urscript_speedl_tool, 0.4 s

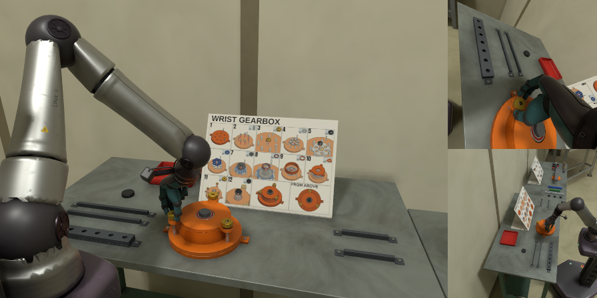R -142 497 810, 1 100 0, -53 0 85, 31, tips 15 23 125, 24 69 125, 6 69 125, -9 40 62, -22 40 56. Base. Camera 586, -1 36 93, 100 1 0

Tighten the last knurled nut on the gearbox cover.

speedl(in_tool([0.002, -0.003, 0.000, 0.01, 0.01, -2.11]), a=5)
rq_move(174)
set_thumb([0.000, 0.000, 0.000])
set_index([0.000, 0.000, 0.000])
set_middle([0.000, 0.000, 0.000])
set_ring([-0.002, -0.001, 0.004])
set_little([0.000, 0.000, 0.004])
set_base([0.000, 0.000, 0.000])
